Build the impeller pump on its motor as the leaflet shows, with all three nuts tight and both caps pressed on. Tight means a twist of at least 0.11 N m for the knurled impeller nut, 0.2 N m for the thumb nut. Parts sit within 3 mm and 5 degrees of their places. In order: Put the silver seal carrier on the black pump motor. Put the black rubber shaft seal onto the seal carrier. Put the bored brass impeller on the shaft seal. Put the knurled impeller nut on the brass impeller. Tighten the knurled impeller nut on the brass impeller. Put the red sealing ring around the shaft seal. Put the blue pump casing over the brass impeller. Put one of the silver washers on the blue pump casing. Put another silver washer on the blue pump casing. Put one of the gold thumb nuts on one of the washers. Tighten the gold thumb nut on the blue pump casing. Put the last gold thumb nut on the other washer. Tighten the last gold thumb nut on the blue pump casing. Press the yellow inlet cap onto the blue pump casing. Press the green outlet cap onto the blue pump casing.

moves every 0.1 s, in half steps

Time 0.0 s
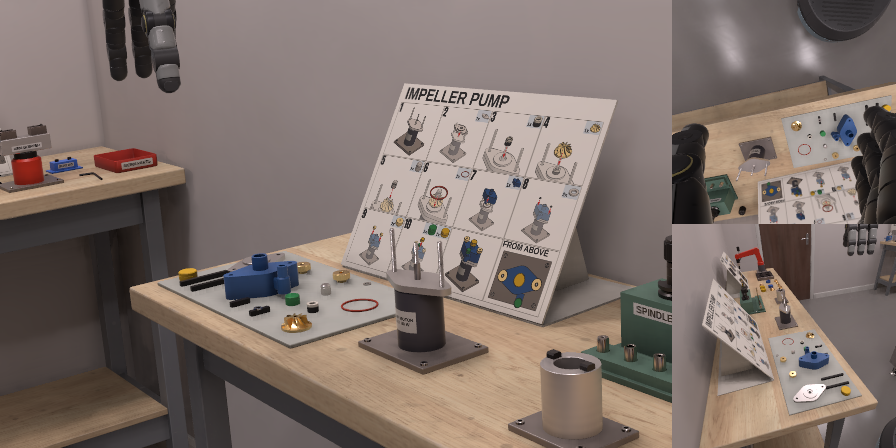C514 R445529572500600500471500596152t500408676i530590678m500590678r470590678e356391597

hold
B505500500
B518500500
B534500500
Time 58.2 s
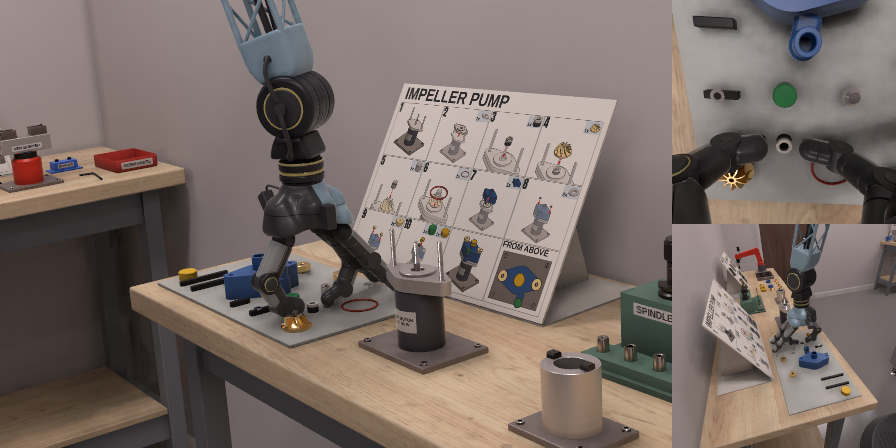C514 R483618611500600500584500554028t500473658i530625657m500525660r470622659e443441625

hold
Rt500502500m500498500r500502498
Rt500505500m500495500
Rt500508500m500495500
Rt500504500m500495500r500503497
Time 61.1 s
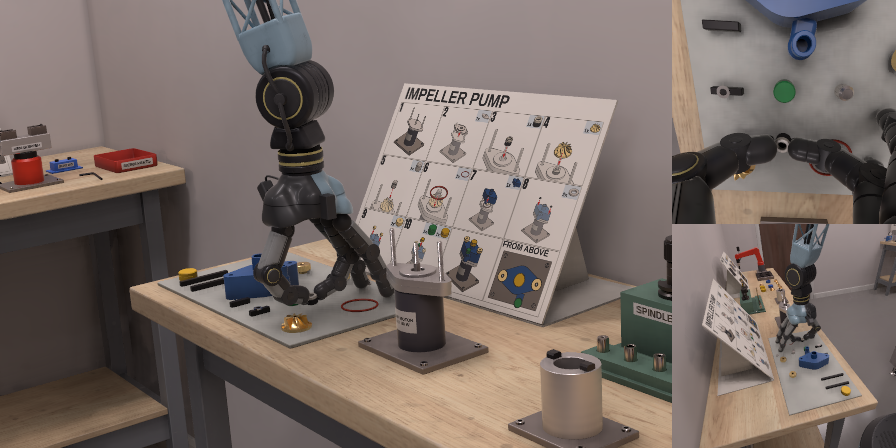C514 R483615611500600500584500554009t500481658i530602673m500514660r470601673e441439625

R500496500i500505497r500505497
R502484496i500504498r500504498
R507466491i500503498m500497498r500503498
R513448487i500502499r500503499e479468508
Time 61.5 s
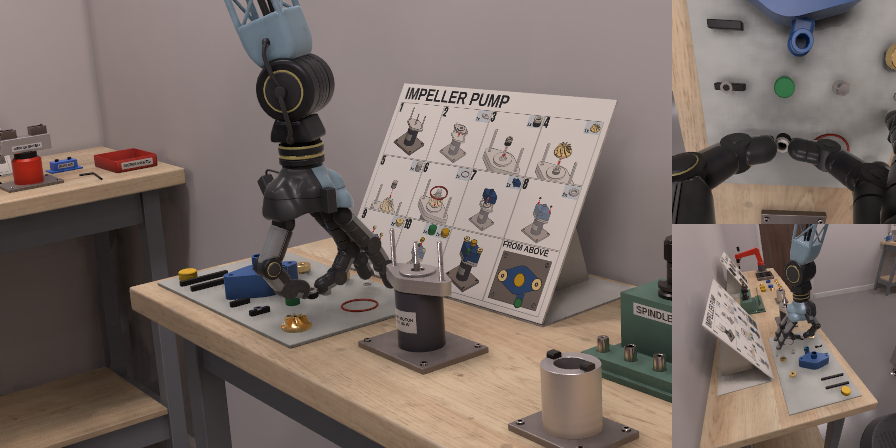C514 R484611610500600500584500554009t500481658i530607670m500514660r470607670e440436625

R515440484i500502499r500502499
R517436484i500501500m500496498
R518436482i500498501m500495498r500498501
R524440476i500496502r500496502
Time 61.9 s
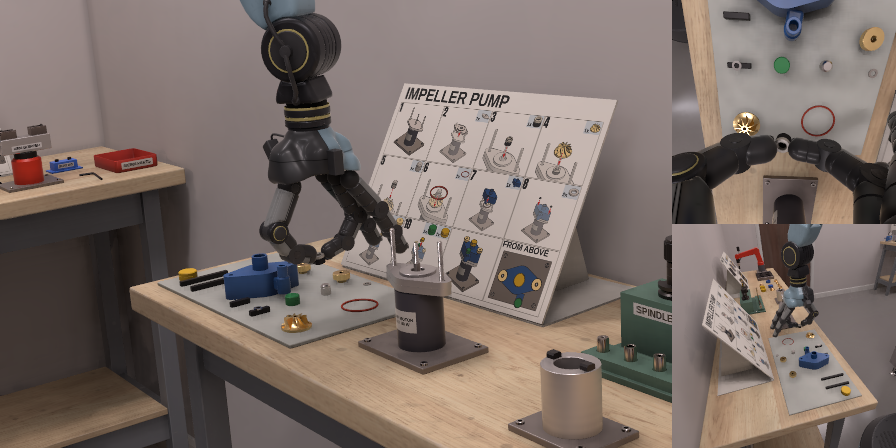C514 R488598607500600500584500554009t500481658i530608669m500514660r470608669e434428626

R529448469i500496502r500495503
R532456461i500497502
R538460456
R538462456i500499500
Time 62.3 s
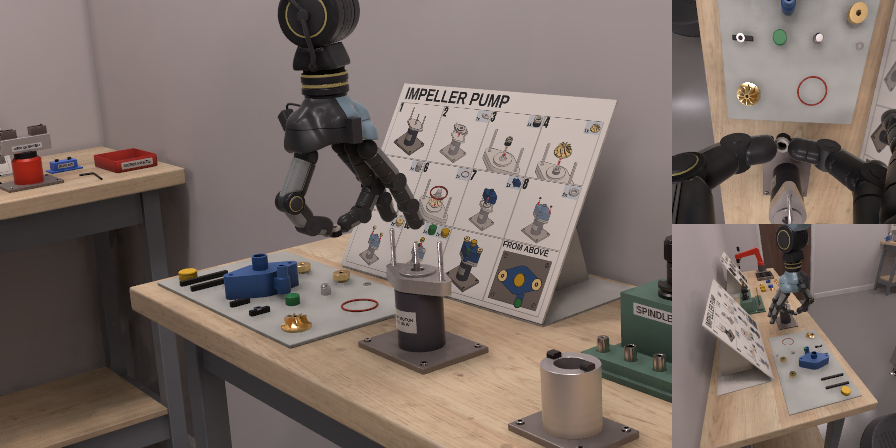C514 R494588599500600500584500554009t500481658i530604672m500514660r470604672e431425624

R538462458i500501499m500496498r500501499
R538462456i500503498r500502498
R537466452r500503498
R539478450i500503499r500503498e508514483
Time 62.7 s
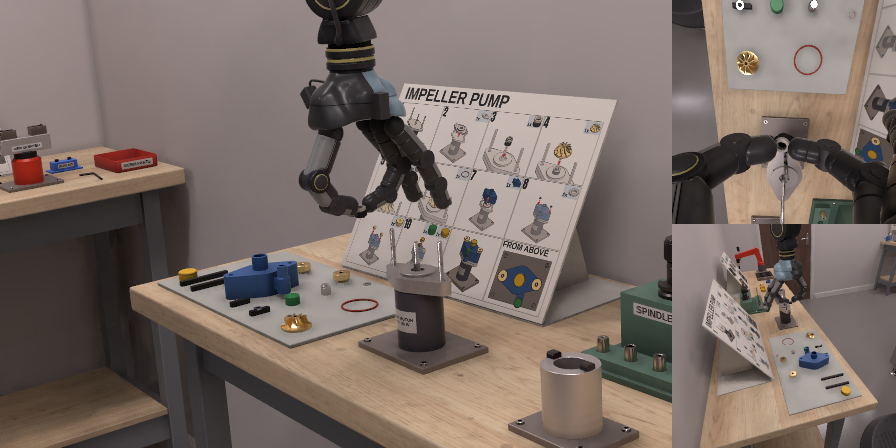C514 R502580590500600500584500554009t500481658i530606671m500514660r470605671e431425620

R541490448i500502499r500503499
R541498446t500502500i500502499r500502499
R538502442
R537510444
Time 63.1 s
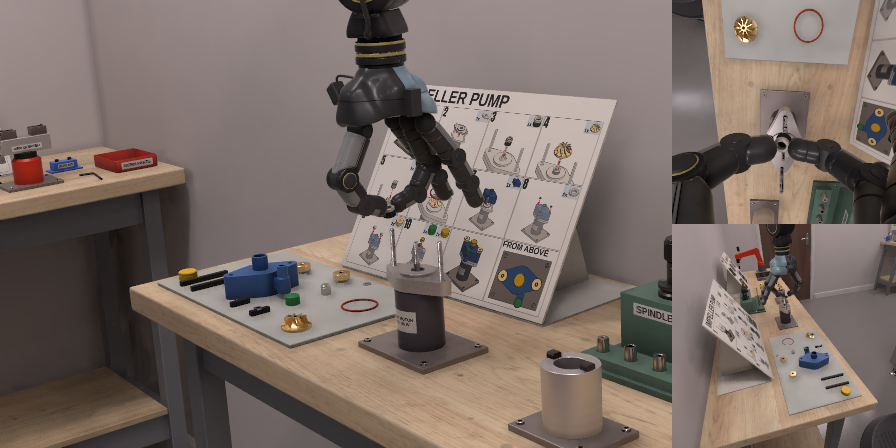C514 R511579579499600500584500554009t500481658i530608669m500514660r470608669e434431614

R533520452t500502499i500501499r500501499
R523524468i500502499m500499499r500502499
R512522483t500501500i500515488m500504502r500514490
R504512496i500515489r500514490
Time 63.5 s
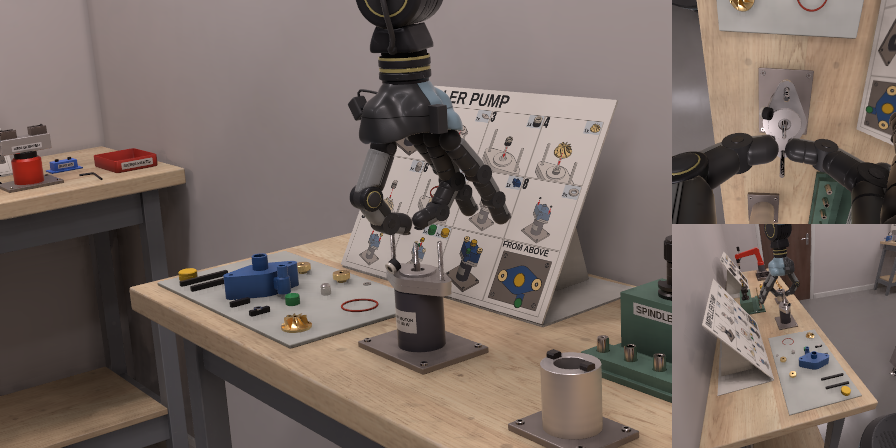C514 R516583571499600500584500554006t500483658i530613666m500512659r470612667e438438609

Ri500512491r500512490
R500498500m500501500r500506495
hold
hold
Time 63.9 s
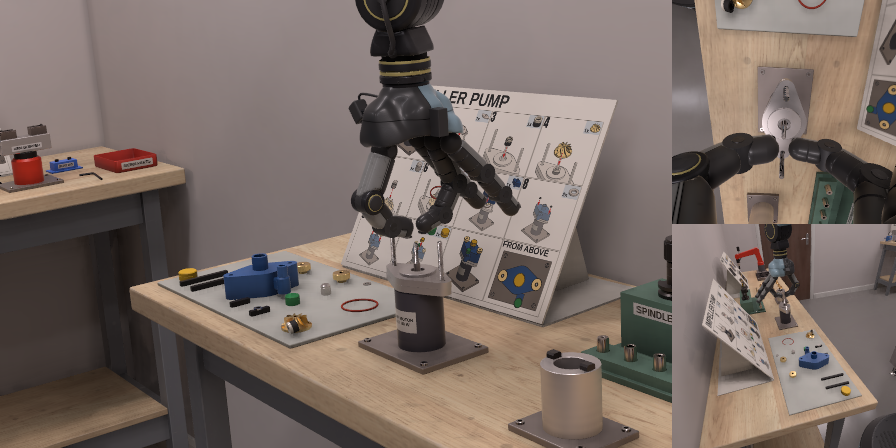C514 R516584571500600500584500554008t500483658i530624658m500515660r470625657e438438609

hold
hold
R500500500
hold
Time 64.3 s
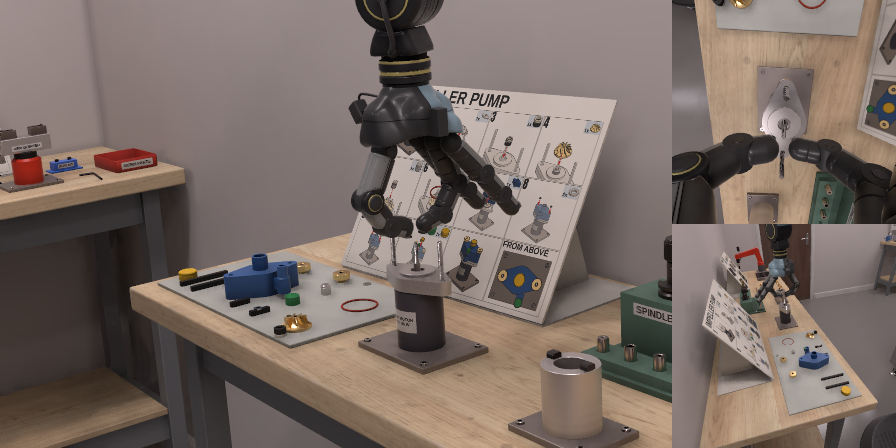C514 R516584571500600500584500554008t500483658i530623658m500515660r470625657e438438609

hold
R491488509t500497500m500504500
R480476518t500493500m500507500
R461480528t500490500m500510500
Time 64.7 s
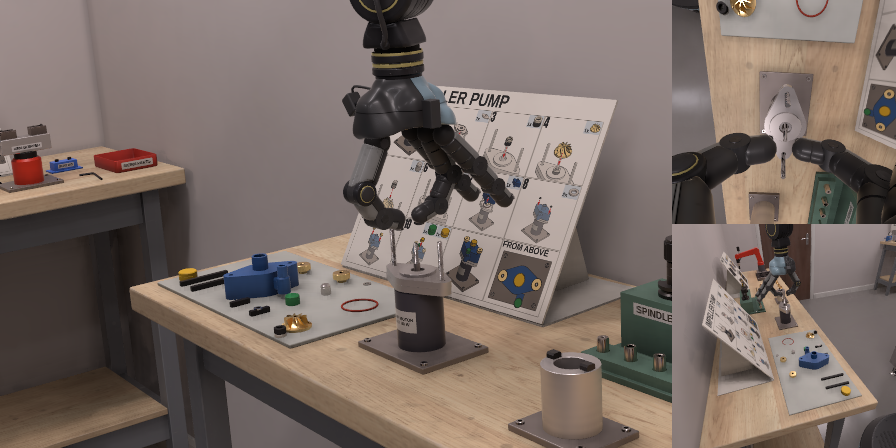C514 R514581573500600500584500554017t500479658i530623658m500519660r470625657e437435610

R445494534t500490500m500510500
R435506537
R433512537
R431520535
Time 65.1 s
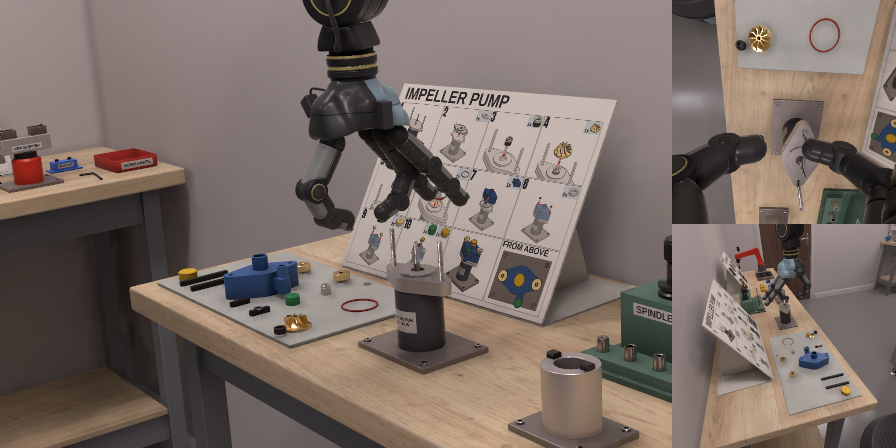C514 R500582581500600500584500554033t500471658i530623658m500528660r470625657e431427614

R435526533
R440536526t500499500
R444546522
R443554516
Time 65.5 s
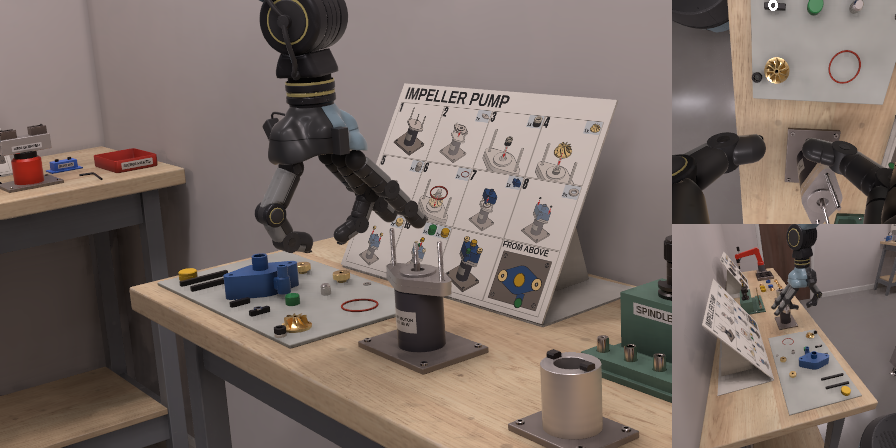C514 R488591586500600500584500554034t500470658i530623658m500528660r470625657e430425614

R443556514
R443558514
R447558513
R461546510
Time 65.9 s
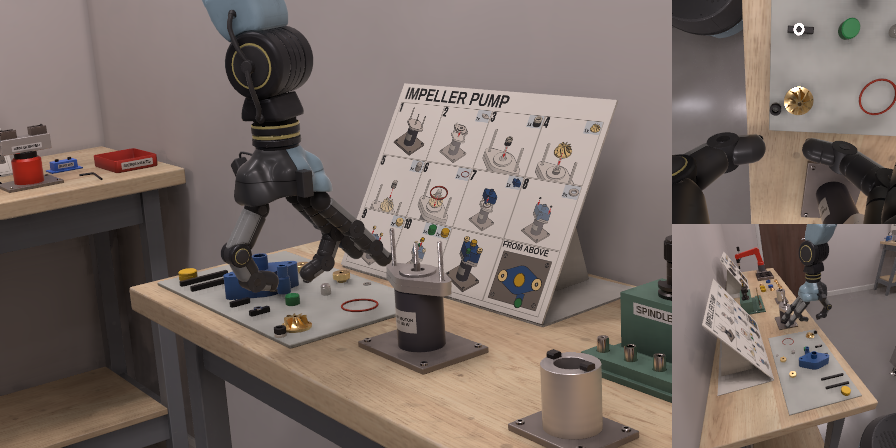C514 R476603589500600500584500554034t500470658i530623658m500528660r470625657e432429611

R475530507
R486512503
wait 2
R500500500
hold
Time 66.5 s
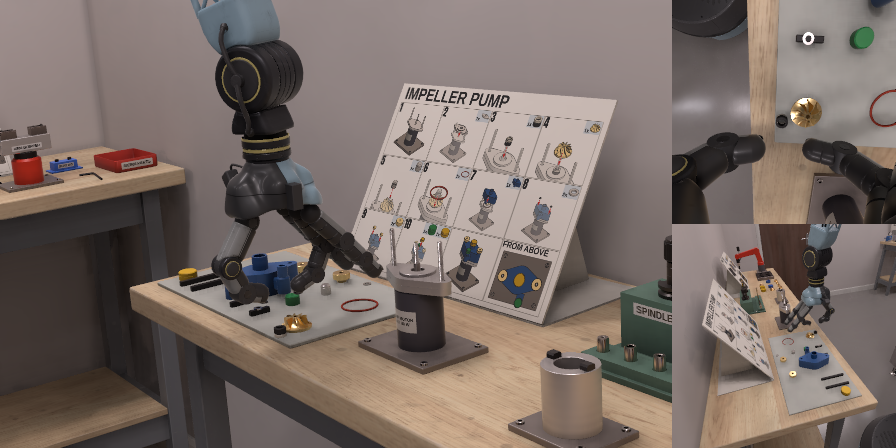C514 R474606589500600500584500554034t500470658i530623658m500528660r470625657e433430610

Rt500493508m500507507
Rt500474519m500526517
Rt500455519m500548518
Rt500448510m500552509
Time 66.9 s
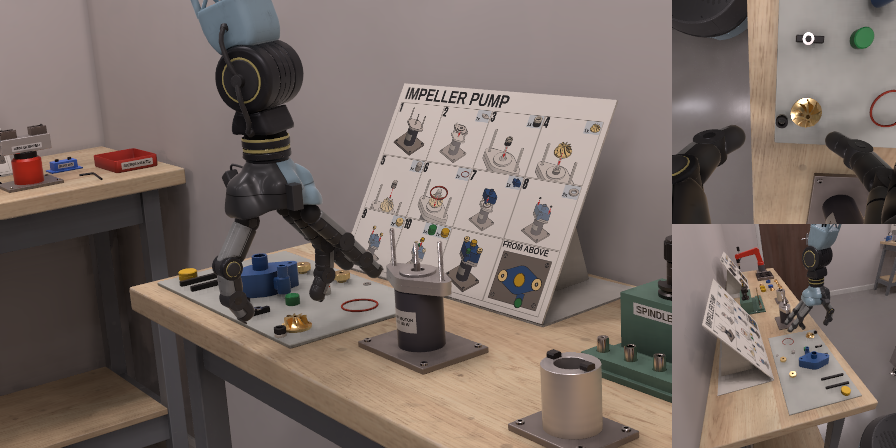C514 R474606589500600500584500554104t500438678i530623658m500565680r470625657e433430610

Rt500465502
Rt500482498m500516498
Rt500491497
hold
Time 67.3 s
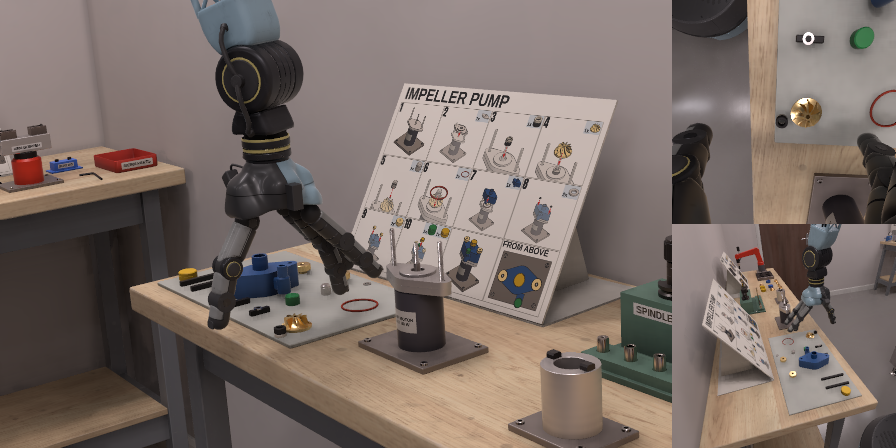C514 R474606589500600500584500554152t500410677i530623658m500590678r470625657e433430610

Rt500498499m500498500
R498500502498508500500t500504499m500494500e504500518
R496498504496518498500t500508500m500492500
R495498507494528499500t500510500m500491500
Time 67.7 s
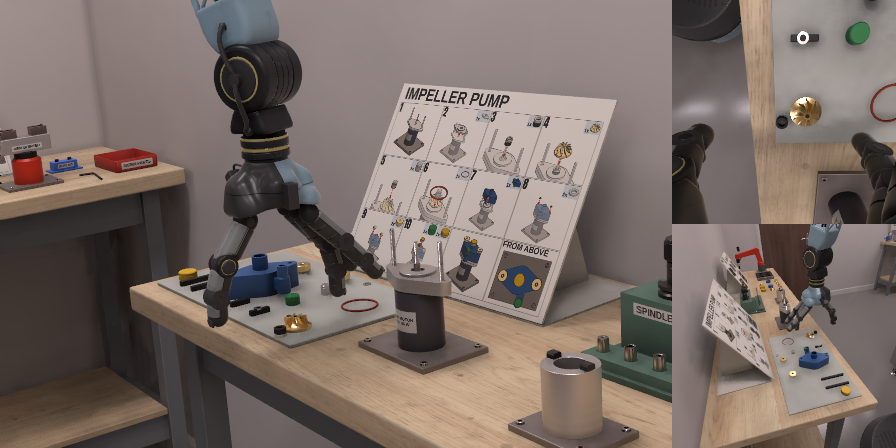C514 R474605590500600498588500547144t500415676i530623658m500583678r470625657e433430613

R491498507492534499500t500510500m500490500
R491498507492536499500t500509500m500490500
R493498509492536499500t500507499m500490499
R493498509492536499500t500506499m500490499
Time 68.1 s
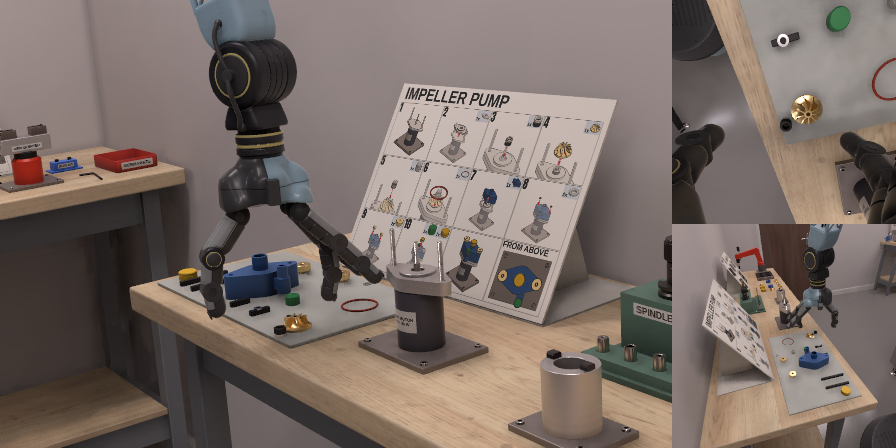C514 R472605591500600493598501521120t500426676i530623658m500569678r470625657e435430623

R493498509492534499500t500506500m500489500
R493496507490534499500t500507500m500489500
R493496507490536499500t500508500m500489500
R493498507492536501500t500509500m500489500
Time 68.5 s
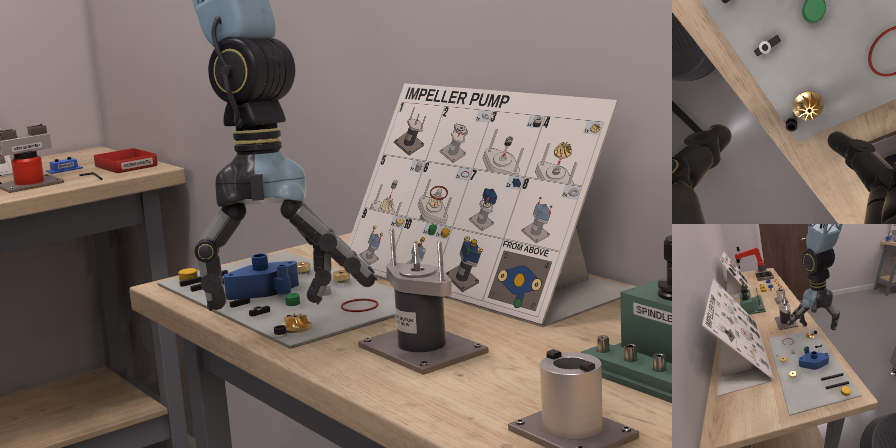C514 R470604592499599487600501495099t500433676i530623658m500556678r470625657e436431635

R493498507492536501500t500509500m500489500
R496500504490534501500t500509500m500489500e512524577
R500502502490534503500t500509500m500488500
R506504499490534505500t500509500m500488500
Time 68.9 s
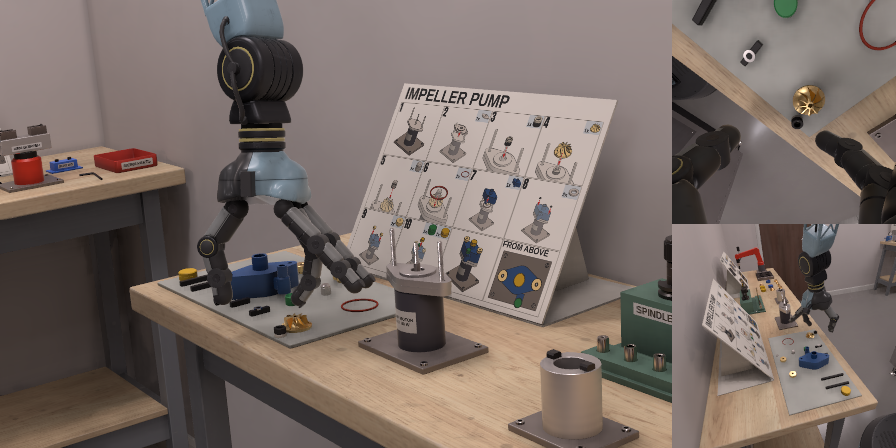C514 R470604593493598482595501469076t500443676i530623658m500542678r470625657e438435649

R508506495489534507500t500509500m500488500
R508506495489534507500t500509500m500489500
R508506497489534507500t500510500m500489500
R510506495489534507500t500511500m500495500
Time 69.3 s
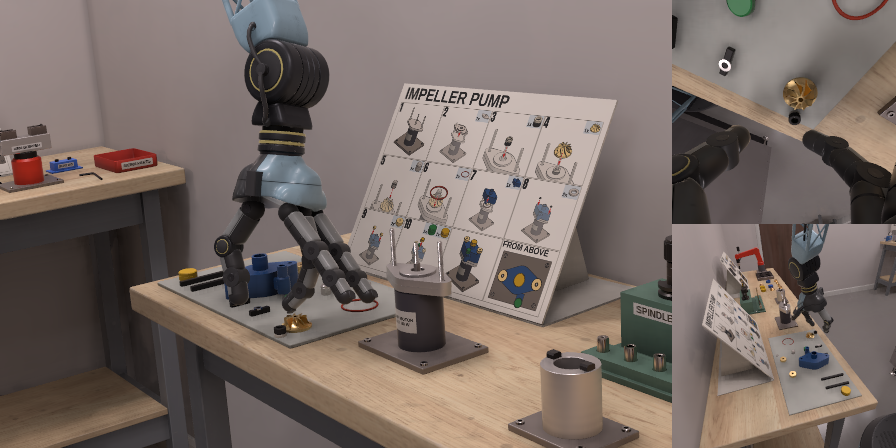C514 R471606592483596478584502446052t500453676i530623658m500529678r470625657e442446663

R510508495489534509500t500512500m500495500
R510508495491534509500t500512500m500497500
R510508495491534507500t500512500m500497500e515562535
R509506493489534507500t500505500m500499500
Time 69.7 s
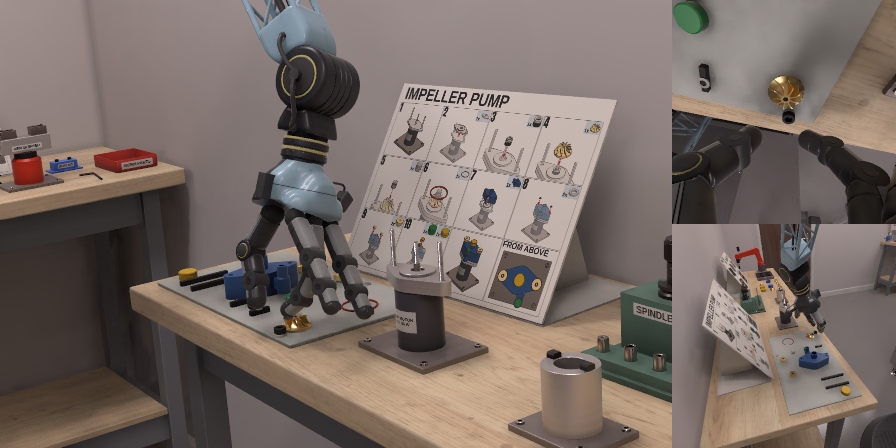C514 R473607591472593477567502426035t500467676i530623658m500525678r470625657e445458671

R510508497489532507500t500503499i500500499m500494499r500498502
R508506495492526505500t500502500i500501499m500499500r500499500
R503506494496518504500t500505500i500502498
R502502496498508502500t500504499i500503497m500497499
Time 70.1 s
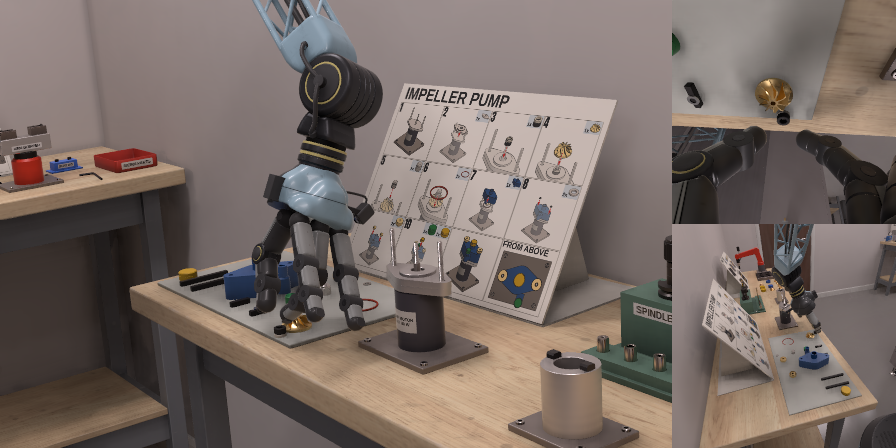C514 R474608590464591478554500416029t500470676i530621660m500523678r470620661e447467674

Rt500501500i500503497m500502500r500504497
Rt500501500m500501500
Rt500502500i500505496m500503501
Rr500504496
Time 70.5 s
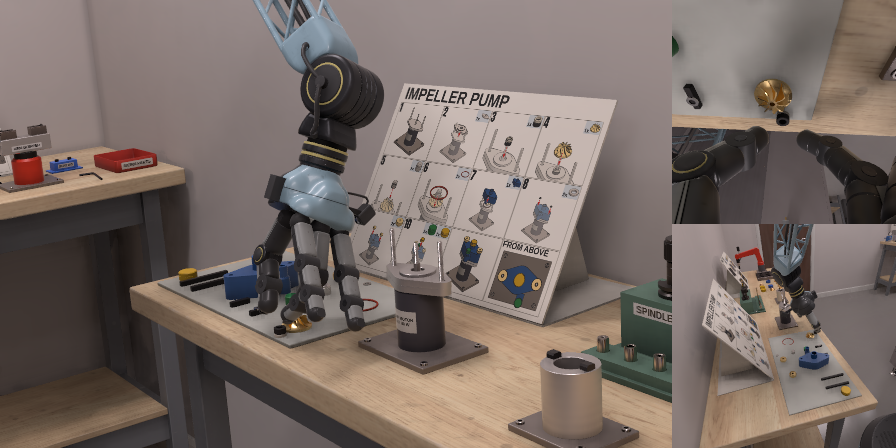C514 R474608590464591477554500416028t500472676i530623659m500524678r470623659e447468674

R500504500
R498510500i500501499
R498514500r500504496
R498516498
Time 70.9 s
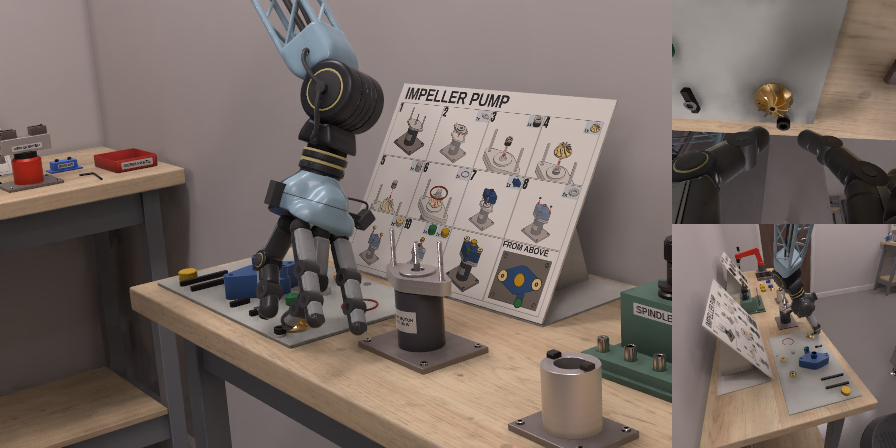C514 R474610590464591477554500416028t500473676i530625657m500524678r470622660e448469674

R500516498
R500518498
R500514500
R498508500
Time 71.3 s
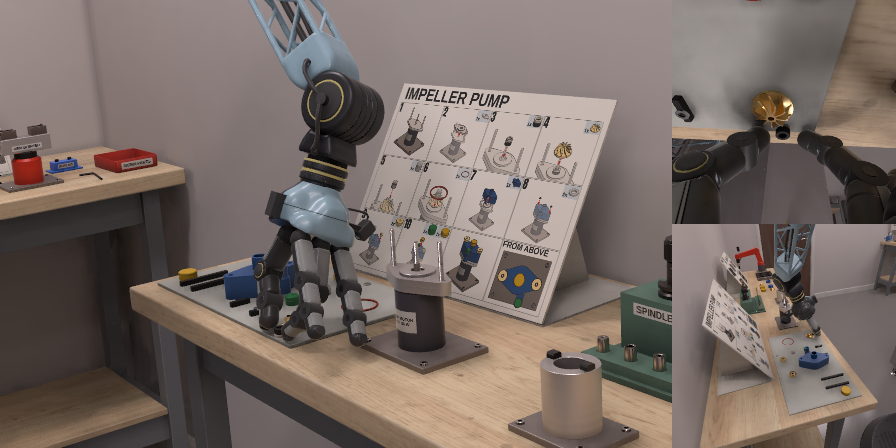C514 R474613590464591477554500416028t500473675i530625657m500524678r470622660e449471673

R500504500
hold
Rt500500501
hold
R500502500500500498500
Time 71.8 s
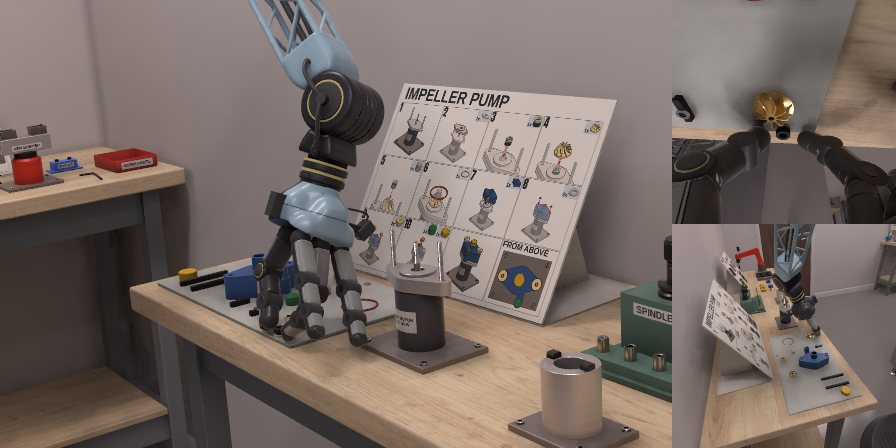C514 R474613590464591478554501416027t500474676i530625657m500524678r470622660e449471673

R498500500505500489500
R496500498512500479500
R494500497516502474500t500499500
R494500497516502474500
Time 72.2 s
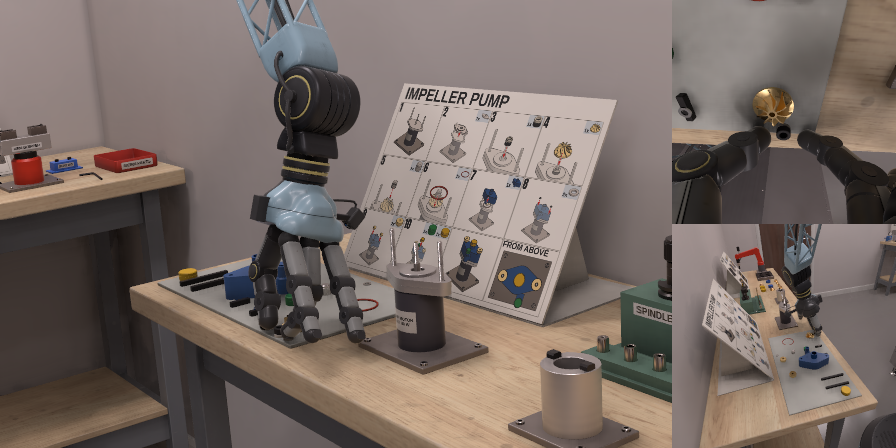C514 R473613589477596486553500415027t500474676i530625657m500525678r470622660e448461665

R496500498516500474500
R496502498516500474500e486432403
R496502496518500474500t500498501e483436391
R496502496516500474500e481446393
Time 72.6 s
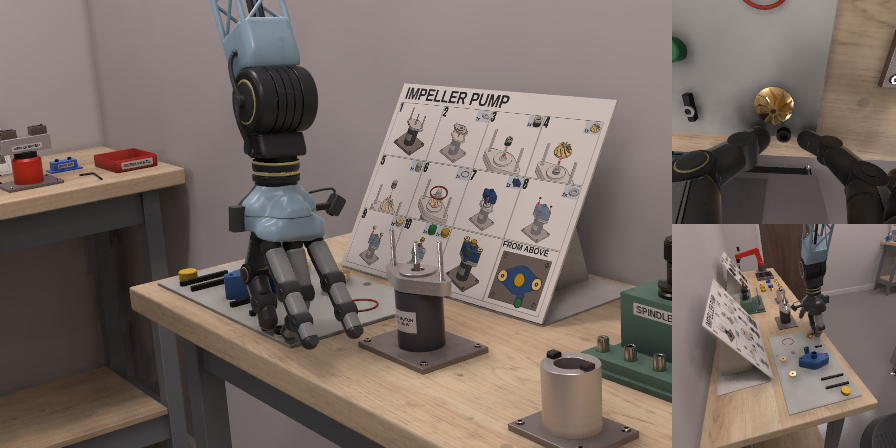C514 R473614589495600497554500416028t500473676i530625657m500524678r470622660e445447646

R498502498510502483500
hold
hold
hold
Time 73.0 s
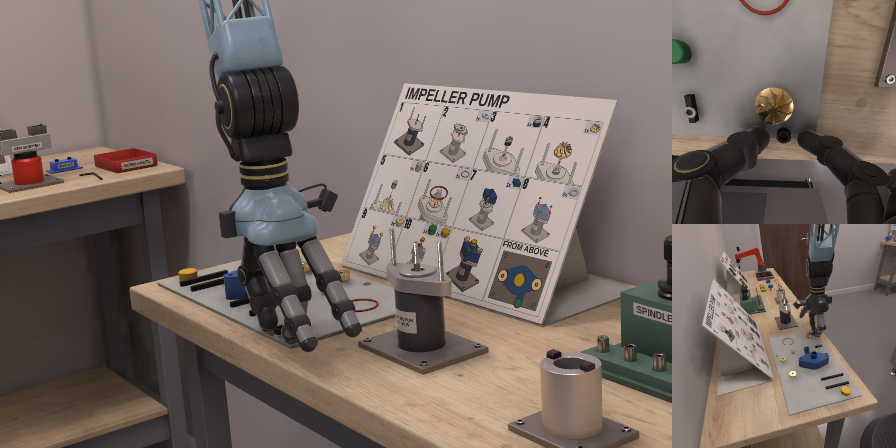C514 R473613589500600500553500415028t500473676i530625657m500525678r470622660e444443637

R502504502
hold
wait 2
Rt500502500m500498500r500503497
Rt500506500m500495500
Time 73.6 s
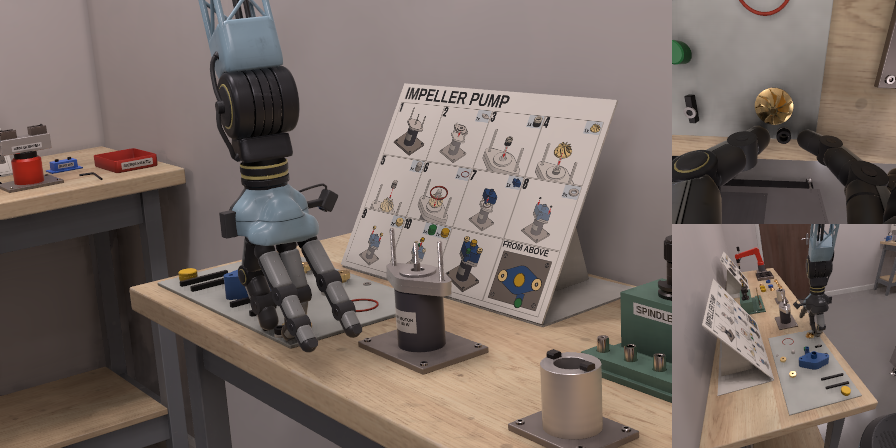C514 R473614590500600501553501415027t500473676i530625657m500524678r470621660e444443637

hold
Rt500506500m500495500
Rt500506500m500495500
Rt500506500m500495500
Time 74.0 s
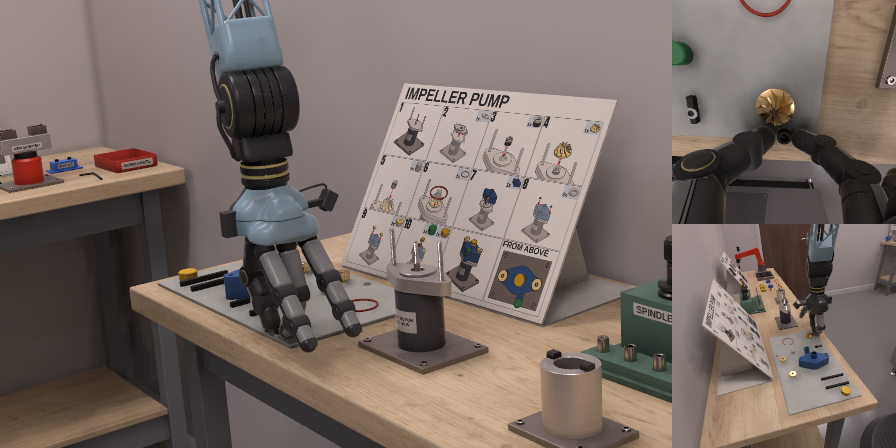C514 R473613590500600501553501415015t500479676i530625657m500517678r470621660e444443637

Rt500506500m500495500
Rt500506500m500495500
Rt500503498m500496498
R502504500t500506497i500496503m500490496r500501499
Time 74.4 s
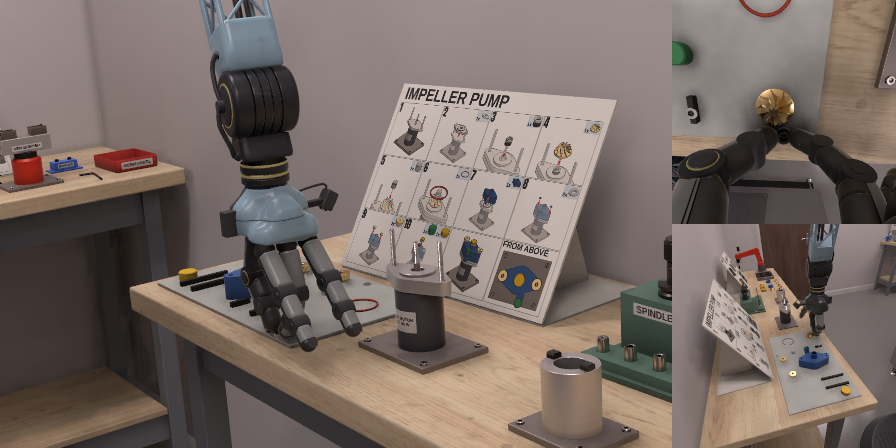C514 R473613590500600501553501415011t500481676i530624657m500516678r470621660e444443637

R500502500t500509495i500493506m500485493r500496503
R500498500t500510496i500493506r500493505
R500494500i500492506r500493505
R502490500i500492506r500496503
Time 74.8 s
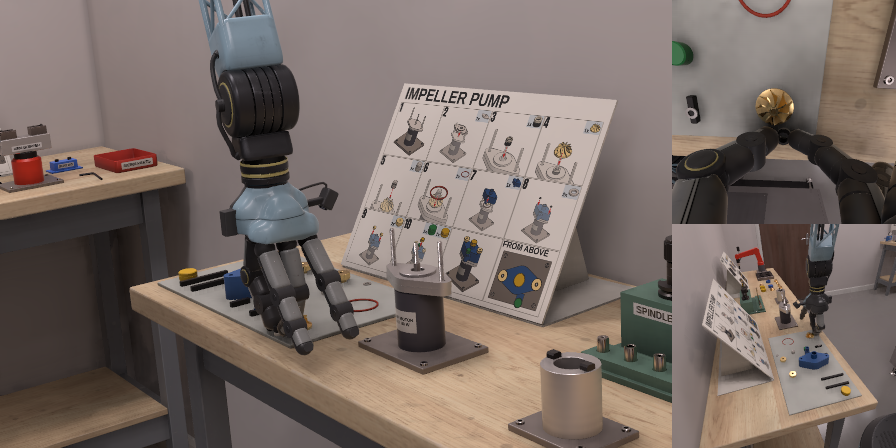C514 R473613590500600500553500415009t500482675i530615665m500514678r470608670e443443637

R500490500i500492506
R500494498i500492505r500501499
R500496498i500492505
Ri500493504
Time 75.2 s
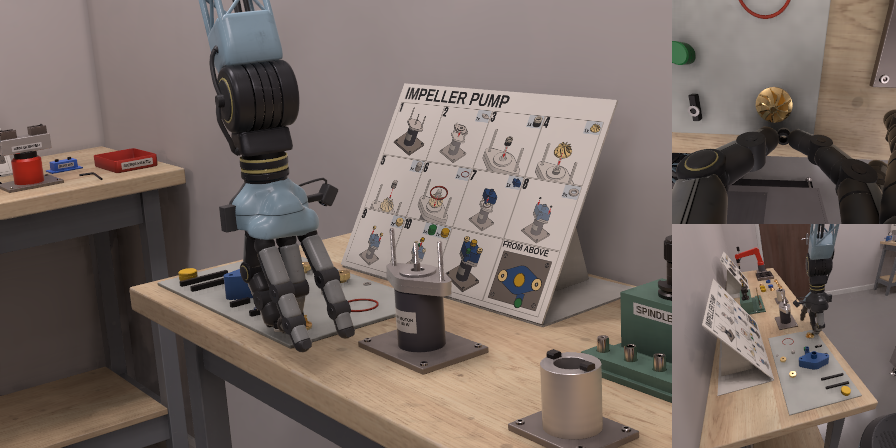C514 R473612589500600500553500415009t500482675i530605671m500514678r470605672e443442638

Ri500493504
hold
hold
Ri500497501r500504497e499496494
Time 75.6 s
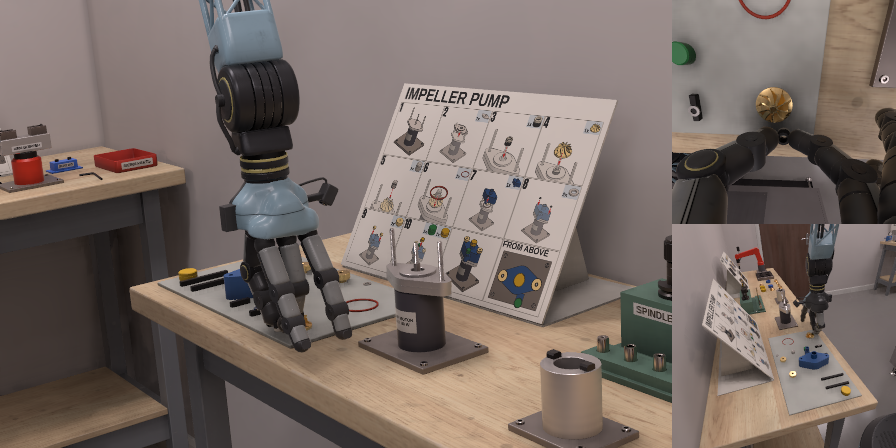C514 R473612590500600500553500415009t500482675i530600674m500514678r470603673e443442638

Re495488474
Re490484457
Ri500497501e489482453
Re490484455
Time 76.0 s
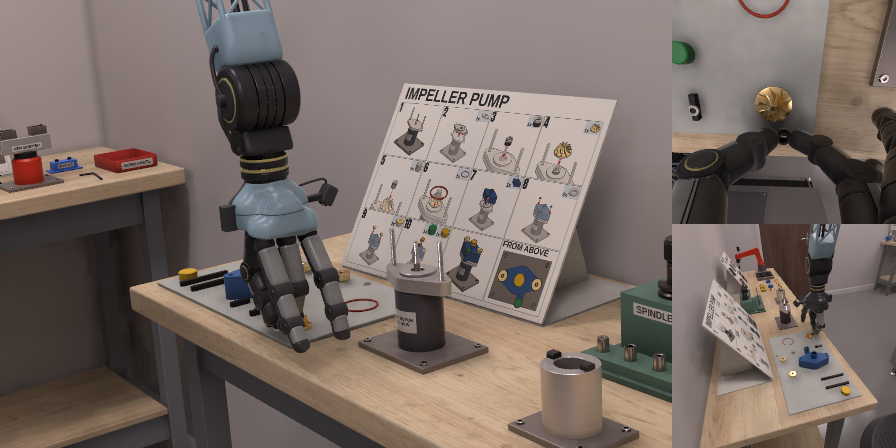C514 R473612589500600500553500415009t500482675i530596676m500514678r470602674e441439631

Re490486457
Re488490459
Re488490461
Re490492461
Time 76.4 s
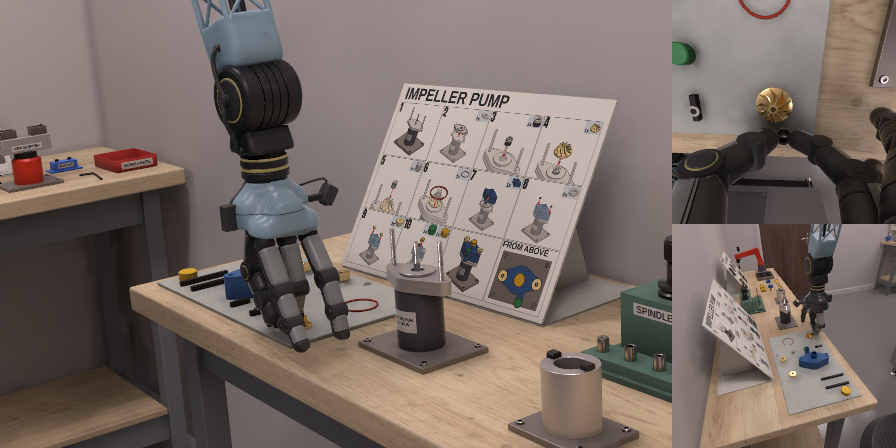C514 R473612589500600500553500415009t500482675i530595676m500514678r470602674e439437622

Re490492463
Re490494465
Re491494467
Re491494469
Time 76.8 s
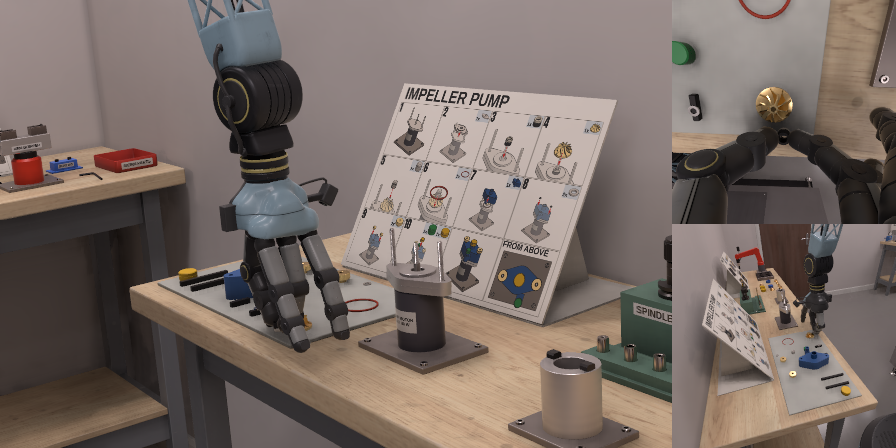C514 R473612590500600500553500415009t500482675i530595676m500514678r470602674e437435615

Re491496469
R500496498e489494467
R503488494504506496500
R505478487505514489500
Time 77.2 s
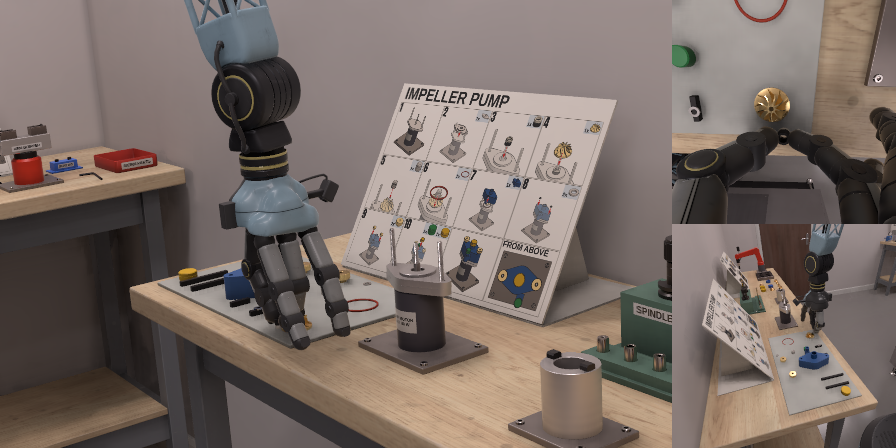C514 R474610589502600501551500414009t500482675i530595676m500514677r470601674e435434608

R506472481507520485500
R506474479508522483500
R508484479506522479500
R506494479504520478500
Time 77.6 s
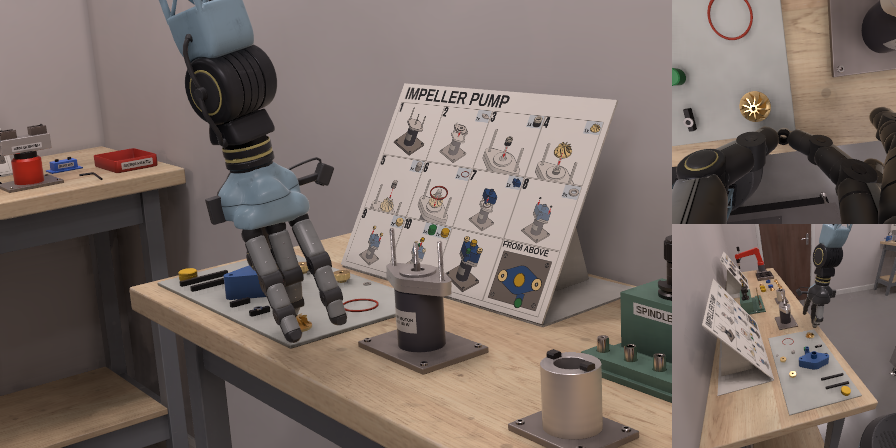C514 R475606585516599504537498407009t500482675i530595676m500514677r470601674e427429595

R506500483502520476500
R506500483502522476500
R506502481502522476500
R504502481504520476500
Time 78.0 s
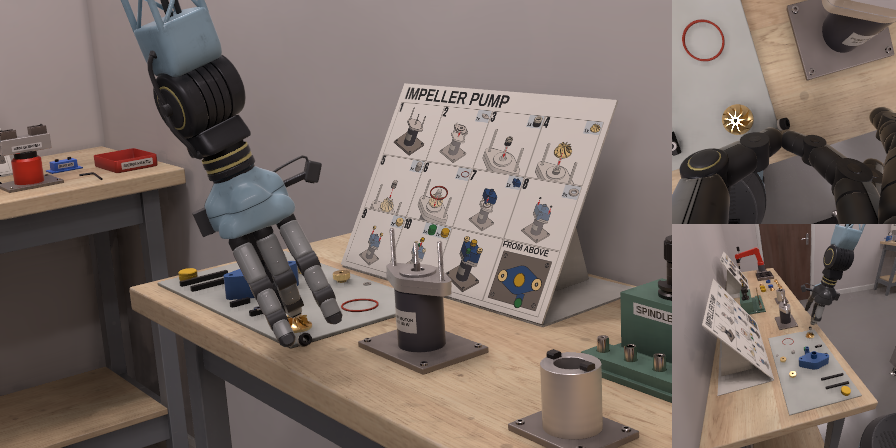C514 R477606581532595501521493403000t500487674i530595676m500506674r470601674e418430576

R506504481504520476500t500505499m500494498
R506502481502520476500t500496502i500515492m500507504r500515490e448540403
R507504485502520476500t500499502i500530481m500503503r500523483
R507502487502522476500t500502502m500500503
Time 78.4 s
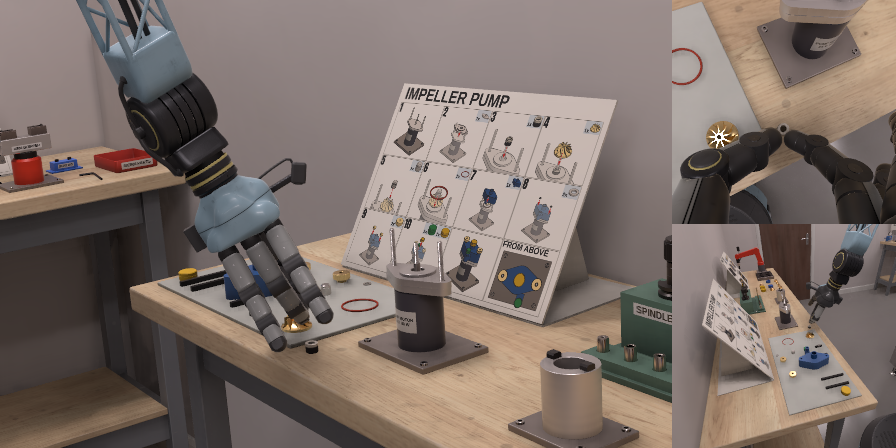C514 R479606577547588496506492400001t500486675i530616664m500510677r470617663e408438557

R507502485501522474500t500503501m500497501
R507504485501520474500t500505500m500497500
R509504485502520476500t500503499i500501499m500495498
R509504485502520476500t500507497i500497502m500489495r500498502
